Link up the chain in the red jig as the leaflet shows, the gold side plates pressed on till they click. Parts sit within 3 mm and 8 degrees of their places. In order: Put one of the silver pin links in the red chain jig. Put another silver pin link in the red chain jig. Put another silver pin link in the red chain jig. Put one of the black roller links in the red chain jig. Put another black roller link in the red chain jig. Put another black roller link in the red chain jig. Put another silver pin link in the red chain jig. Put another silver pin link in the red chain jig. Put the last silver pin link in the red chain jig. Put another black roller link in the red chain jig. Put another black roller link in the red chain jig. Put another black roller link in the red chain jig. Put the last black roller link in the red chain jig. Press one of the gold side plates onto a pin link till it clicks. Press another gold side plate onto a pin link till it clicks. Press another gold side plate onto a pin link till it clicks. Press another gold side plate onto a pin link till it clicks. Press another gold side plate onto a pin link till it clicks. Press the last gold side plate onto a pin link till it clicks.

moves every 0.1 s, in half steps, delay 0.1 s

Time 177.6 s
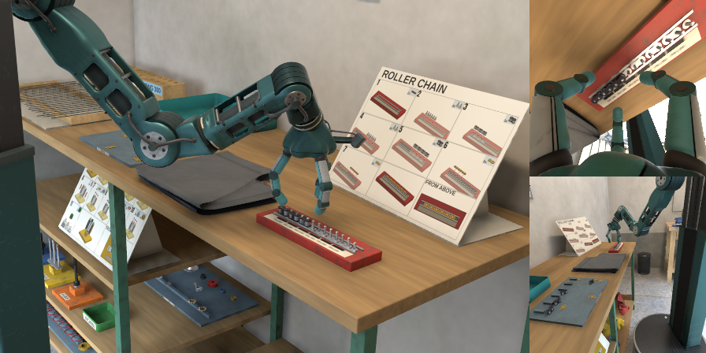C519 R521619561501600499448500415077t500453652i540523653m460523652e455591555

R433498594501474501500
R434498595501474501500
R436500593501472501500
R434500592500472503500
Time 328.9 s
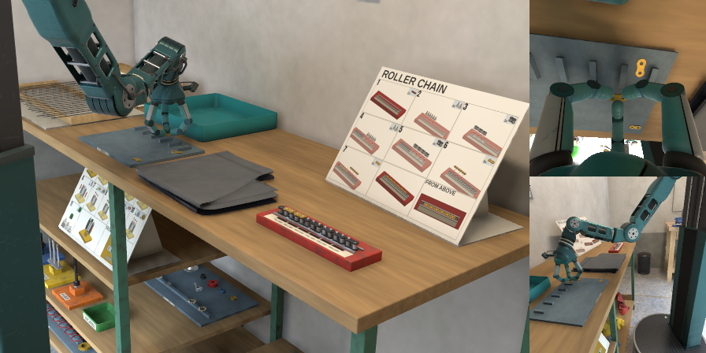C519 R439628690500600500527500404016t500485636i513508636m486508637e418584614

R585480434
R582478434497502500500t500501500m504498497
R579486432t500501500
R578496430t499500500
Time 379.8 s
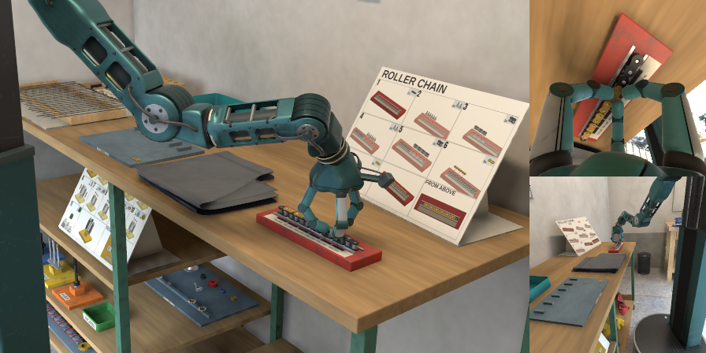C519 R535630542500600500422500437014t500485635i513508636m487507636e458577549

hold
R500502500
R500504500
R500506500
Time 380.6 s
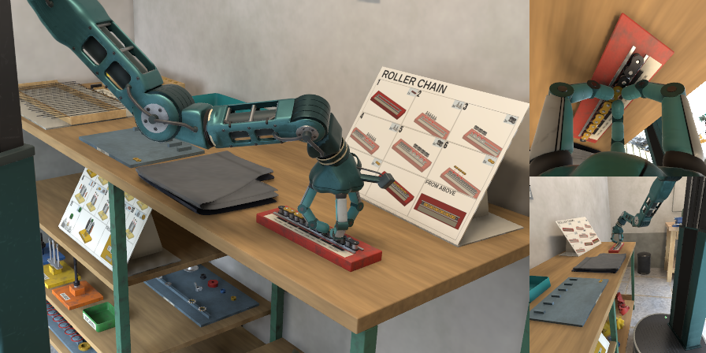C519 R535630542500600500422500437014t500485635i513508635m487507635e458577549

R500502500
hold
hold
hold
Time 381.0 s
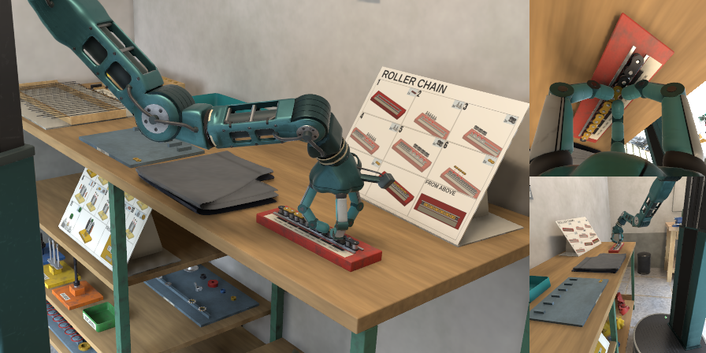C519 R535630542500600500422500437014t500485635i513508635m487507635e458577549

R500502500m501499500
Rt500500499i500500499m500500499
Rt500499500i501501500m499501500
Rt500498500i502501500m498501500
Rt500497501i503502501m497502501
Rt500496501i504502501m496502501
Rt500492501i507504501m493504501
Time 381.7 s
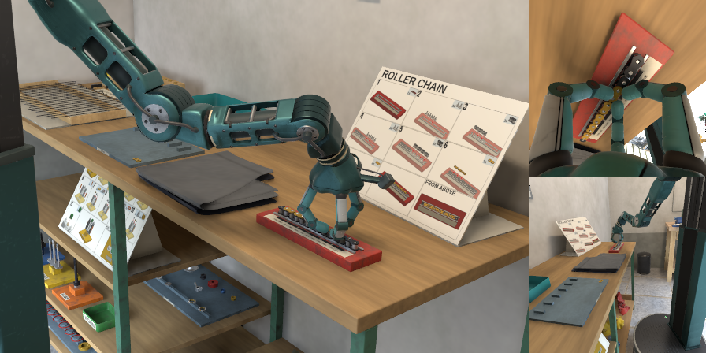C519 R535630542500600500422500437016t500483635i514508635m486508635e457577549

Rt500495501i508504502m492504502
Ri508504502m492505502
Ri502501501m496502502
R500494500m500500501
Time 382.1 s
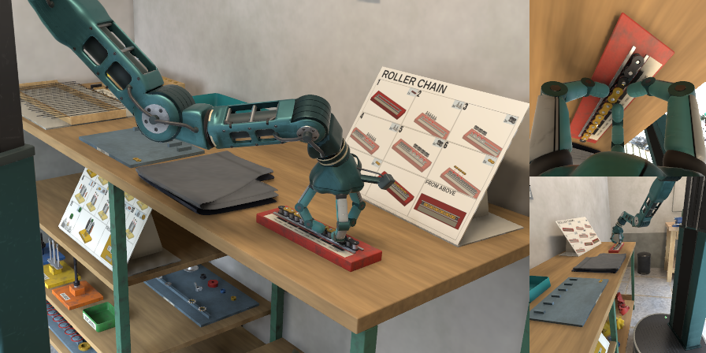C519 R535631542500600500422500437032t500477636i521512636m479512636e458577549

R500482500m502499500
R500470500i499499500
R500464500
R500470500
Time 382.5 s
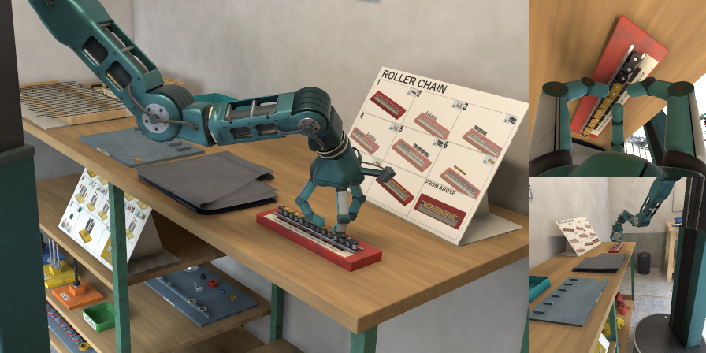C519 R535626542500600500422500437030t500477636i520512636m480512637e458576549

R499484501
hold
hold
hold
hold
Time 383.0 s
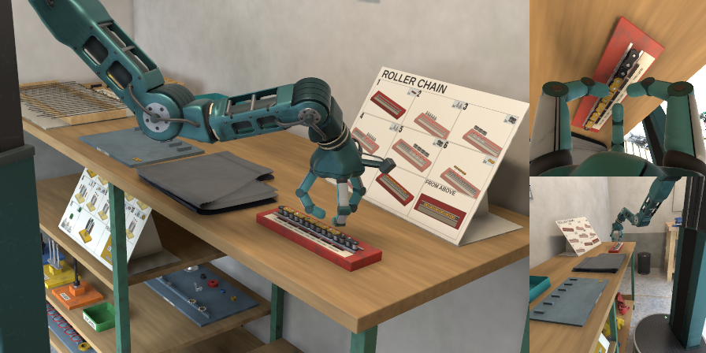C519 R535623542500600500422500437030t500477636i520512636m480512637e458576549

R498496517t500501500i499499500m502499500
R497494535t500502499i496498498m504498498
R494494555t500501500i499499500m501499500
R493494565t500503499i496498498m504498498
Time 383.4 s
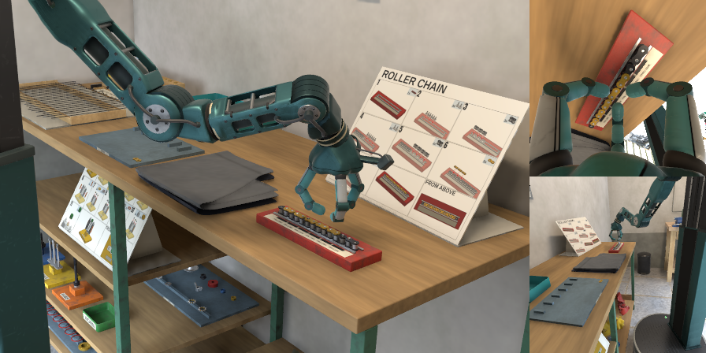C519 R534623547500600500422500437026t500478636i518510636m482510636e458577551

R490496571t500500501i501500501m499500501
R490498571
R490498571
R489498570
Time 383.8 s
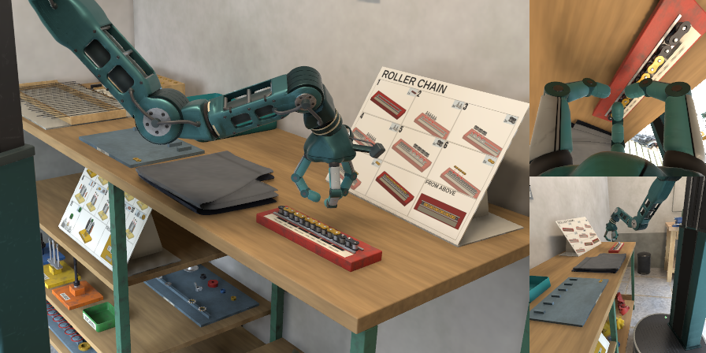C519 R532622562500600500422500437025t500479636i518510636m482510636e455580558

R490498568
R487500568
R487500568500498500500
R486500567
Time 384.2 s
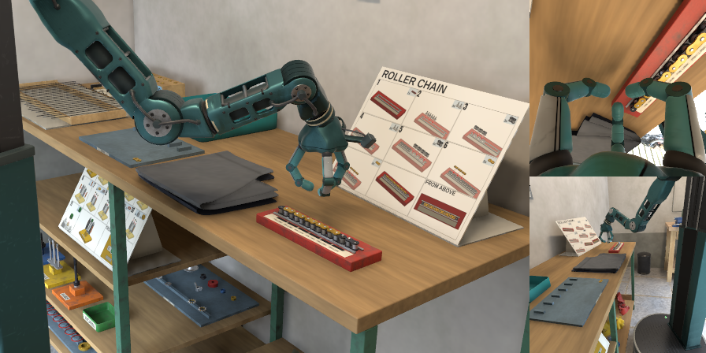C519 R530622576500600500423500437026t500479637i518511636m482510636e453583564

R486500564
R486500564
R485500563
R482500563
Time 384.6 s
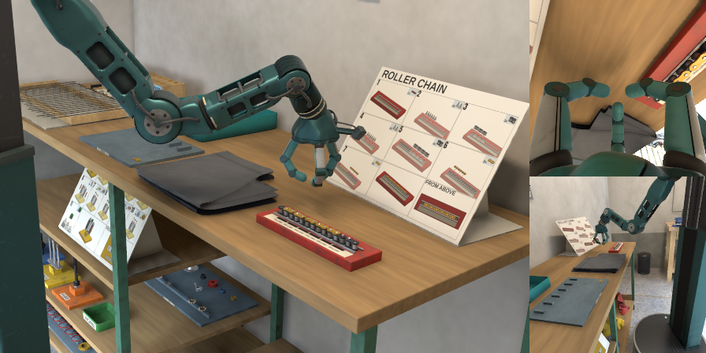C519 R527622589500600500423500436026t500479637i518511636m482510636e451584571

R480500561
R479500560
R479502557
R477502556
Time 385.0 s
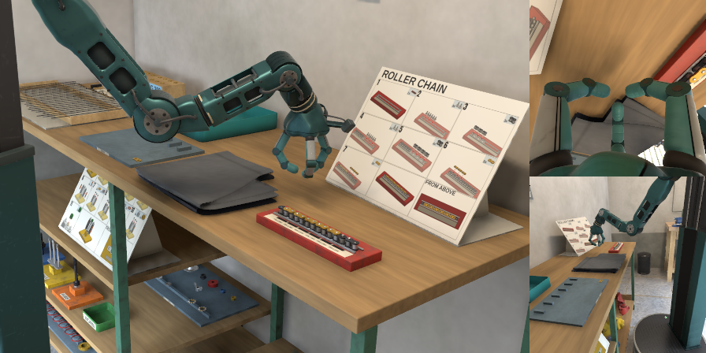C519 R523622602500600500423500436026t500479637i518511636m482510636e449585576

R476500554501498501500
R473500554
R470502552
R469502550500498500500
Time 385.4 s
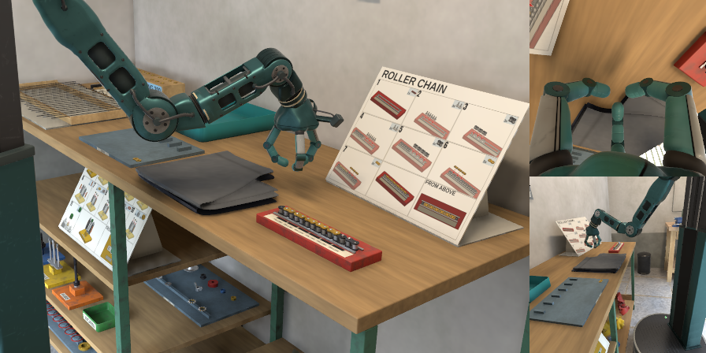C519 R517622614500600500424500436026t500479637i518511636m482510637e446586581

R469500547500494500500
R467500546500488500500
R466502545500484500500
R464502543500480500500
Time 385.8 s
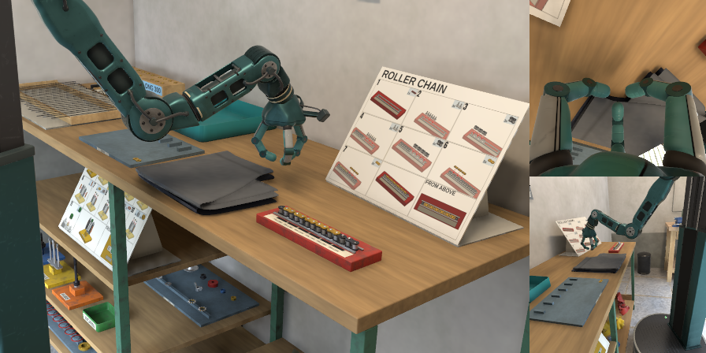C519 R511622624500600500427500431026t500479637i518511636m482510637e442587585

R460502542500480500500
R459502541500480500500
R458502538500478500500
R457502536501476501500
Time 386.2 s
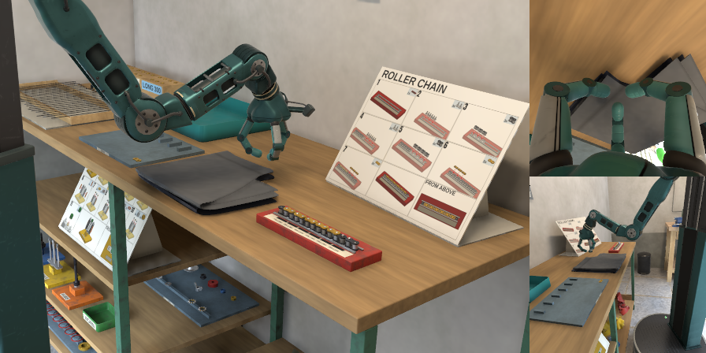C519 R502623632500600499438500421026t500479637i518511636m482510637e439589588

R456502535501470501500
R453502532500464500500
R450502532500460500500
R448502531501460501500
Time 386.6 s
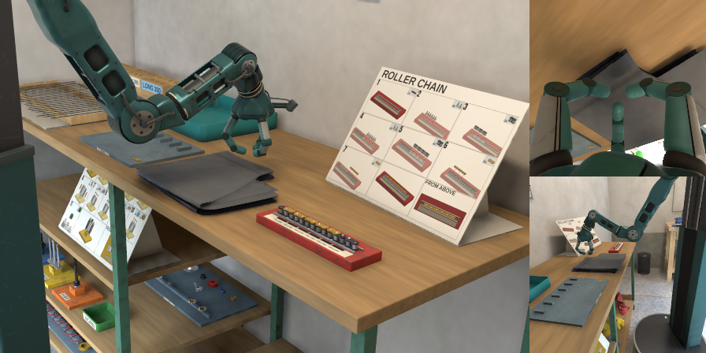C519 R493623639500600500458500409026t500479637i518511636m482510637e435590589

R448502528501460501500
R447502527500460500500
R445502525500460500500
R444502524500460503500
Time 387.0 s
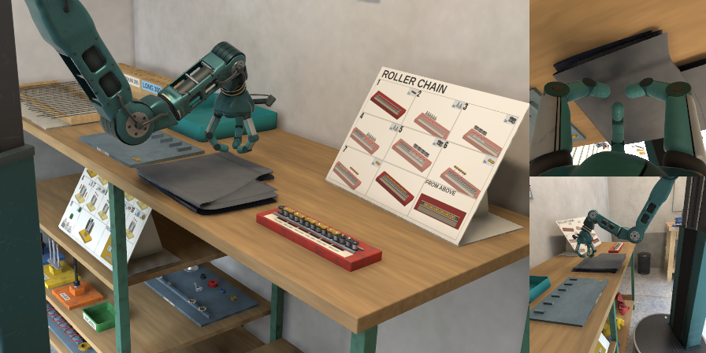C519 R482623645501600500486500401026t500479637i518511636m482511637e431591590

R441502521500460503500
R438502521500460500500
R438502518500460500500
R438500518500460503500
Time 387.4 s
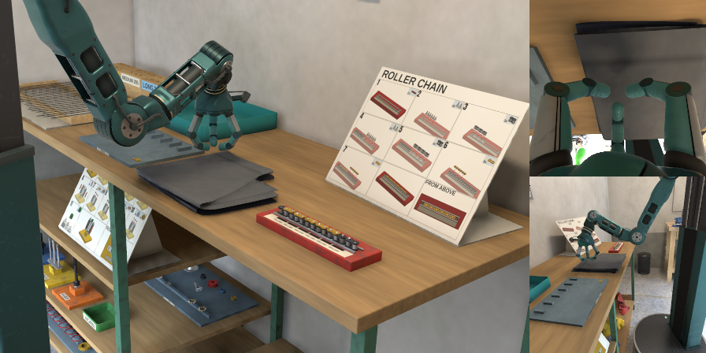C519 R469624650501600500516500401026t500479637i518511636m482511637e428593591

R438500518500462503500
R437500517500462500500
R434500514500460500500
R432500516501460501500
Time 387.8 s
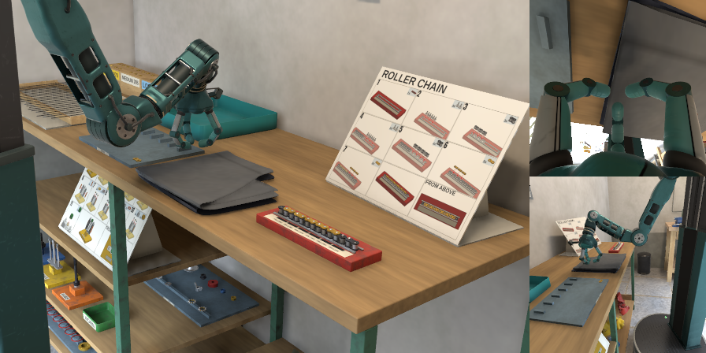C519 R456624653501600500543500410026t500479637i518511636m482511637e424593592

R432500516500460503500
R432500513499460501500
R431500512500460500500
R431500512500460500500
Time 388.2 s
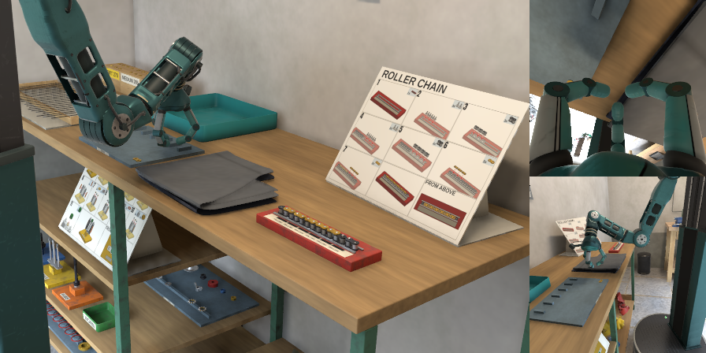C519 R442624656500600500567500426026t500479637i518511636m482511637e420594594

R431500512499460501500
R431498512500460503500
R438500510500464503500
R449502507500470500500
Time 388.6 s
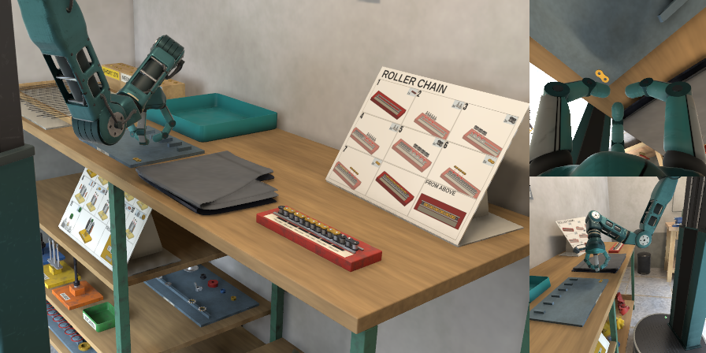C519 R427624659500600500586500448026t500479637i518511636m482511637e416594596

R466518504500480500500
R480530503500488500500
R493524502
hold
